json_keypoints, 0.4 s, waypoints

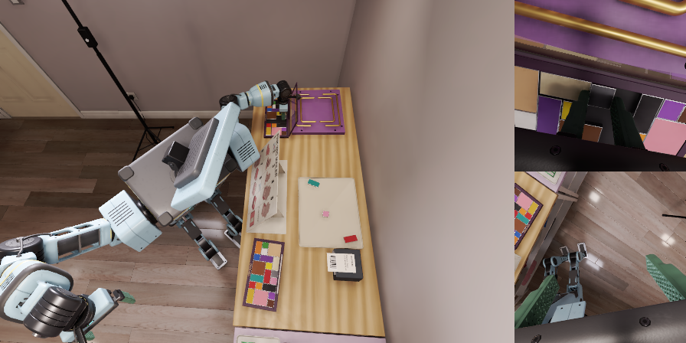R 358 -398 530, 0 0 -100, 0 -100 0, 110. L -97 718 27, 0 -1 -100, 69 -72 1, 28. Base. Camera 690 -109 1310, -41 30 -86, 69 72 -7
{"right": {"points": [358.1, -398.3, 649.9, 358.1, -333.3, 529.9, 358.1, -463.3, 529.9]}, "left": {"points": [-96.9, 718.6, 146.7, -80.1, 700.3, 26.9, -113.7, 735.2, 26.6]}, "base": [0.0, 0.0, 0.000]}

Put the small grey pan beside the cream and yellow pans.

{"right": {"points": [358.2, -398.1, 650.0, 358.2, -333.1, 529.9, 358.2, -463.1, 530.0]}, "left": {"points": [-96.0, 719.1, 146.8, -74.6, 696.3, 26.6, -118.6, 742.0, 26.9]}, "base": [0.0, 0.1, 0.000]}
